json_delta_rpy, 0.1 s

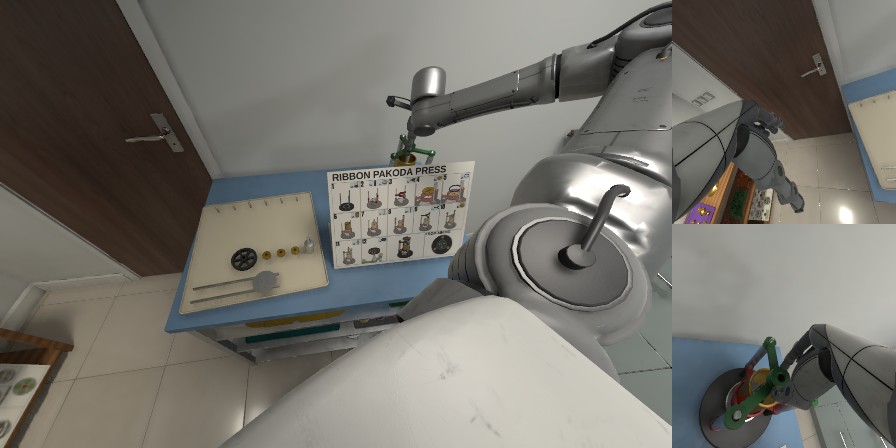R 538 -650 227, 1 0 -100, 46 -89 1, 16, tips 15 29 134, 17 73 135, 7 49 67, -11 47 60. L 583 313 465, 0 0 -100, -100 0 0, 104, tips 9 10 133, 25 -112 135, 7 -113 135, -11 -113 131. Base. Head -35 50. Camera 118 -45 641, 52 -36 -77, -57 -82 0

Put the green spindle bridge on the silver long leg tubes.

{"right": {"position": {"x": 0.2, "y": -0.4, "z": -3.2}, "grip": 0.01}}
